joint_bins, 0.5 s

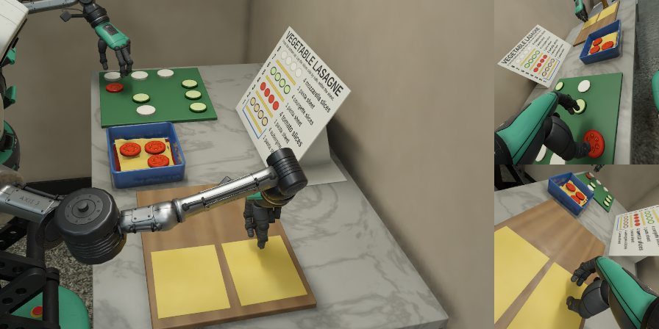R joints 102 47 -75 53 107 -96 -79, 611 -348 66, -1 -18 -98, 4 98 -18, 27, tips 15 26 124, 24 68 126, 6 68 126, -10 41 65, -21 39 59. L joints 94 106 -71 106 124 -74 -51, 409 444 93, 0 -1 -100, -65 76 -1, 63, tips 15 -8 124, 24 -86 125, 7 -86 125, -10 -40 66, -22 -39 60. Torso joints 159. Base. Camera 317 -1045 771, 28 77 -57, 95 -30 6

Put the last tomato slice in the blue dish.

128 128 128 128 128 128 128 73 128 128 128 128 128 128 128 128 128 128 128 128 128 128 128 118 131 108 123 131 148 105 167 128 128 128 128 128 128 128 128 128 128 128 128 128 128 128 128 128 128 128
